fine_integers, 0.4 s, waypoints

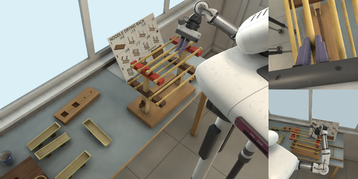R 607 -46 353, -16 55 -82, 96 28 0, 11. Base. Camera -159 610 1100, 61 -32 -72, -47 -88 0
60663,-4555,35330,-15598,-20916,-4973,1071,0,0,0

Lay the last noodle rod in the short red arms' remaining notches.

60631,-4660,34183,-15501,-20976,-4942,0,-5,3,0
